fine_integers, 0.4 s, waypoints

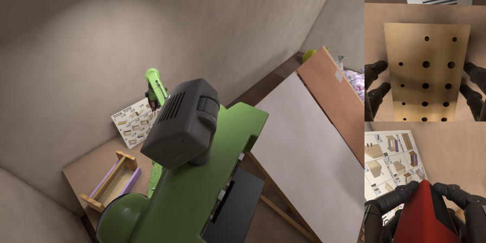R 571 -412 369, 12 -5 -99, -86 48 -13, 17, tips 23 -15 144, 18 18 146, -18 15 145, -18 -17 145. L 304 -145 27, -1 1 -100, 20 98 1, 108, tips 18 62 147, 18 -62 147, -18 -61 147, -18 61 147. Base. Camera -54 210 1158, 36 -57 -74, -82 -56 3
57053,-41176,36902,-15478,26377,-1642,1722,2255,-1493,14425,1842,1828,14584,-1842,1489,14499,-1842,-1668,14542,30368,-14522,2680,-3226,-31144,-117,10764,1827,6181,14662,1842,-6184,14666,-1842,-6136,14684,-1842,6149,14683,0,0,0

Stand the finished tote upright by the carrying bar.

57007,-41139,37028,-15478,26375,-1639,234,1836,1669,12455,1842,-3166,10977,-1842,-3029,11084,-1842,3035,11045,30402,-14547,2012,-3224,-31195,-39,10771,1829,6190,14660,1842,-6247,14649,-1842,-6165,14679,-1842,6176,14678,2,-7,0
